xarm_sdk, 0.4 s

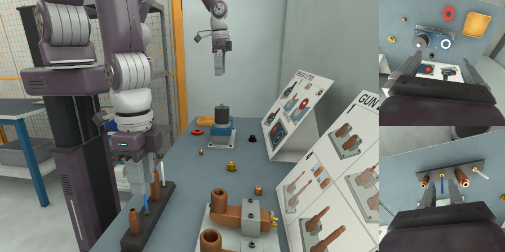R 317 -346 105, 0 1 -100, 0 100 1, 32. L 412 209 282, 1 0 -100, 0 100 0, 94. Base. Camera 516 -682 350, -25 91 -32, 97 25 -5
right.set_servo_cartesian([316.9, -346.2, 104.9, 179.7, -0.3, 179.9])
right.set_gripper_position(291)
left.set_servo_cartesian([411.9, 208.7, 282.0, -179.9, 0.6, 179.9])
left.set_gripper_position(850)
base.move(0.0, 0.0, 0.0)

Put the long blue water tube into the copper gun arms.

right.set_servo_cartesian([316.7, -346.1, 105.0, 179.8, -0.2, 179.9])
right.set_gripper_position(2)
left.set_servo_cartesian([411.7, 209.0, 282.0, -179.9, 0.5, 179.9])
